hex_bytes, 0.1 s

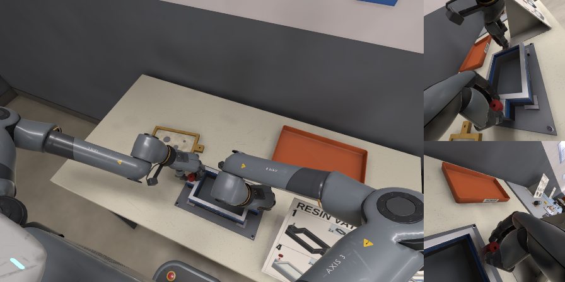R 122 758 262, 0 100 0, 99 0 15, 19, tips 17 27 123, 25 62 124, 6 64 124, -13 40 65. L -96 760 354, -1 100 0, -99 -1 -14, 18, tips 17 -28 123, 25 -63 124, 6 -62 124, -13 -40 65. Base. Camera 1699, -3 83 55, 100 3 0

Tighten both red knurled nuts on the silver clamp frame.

80080080081180D95FF758008008008008008008007E67FC7FF8017EA8057FE8027F27F9959F868047F07FA7FF8227F880081C7FE8008007F0800800800
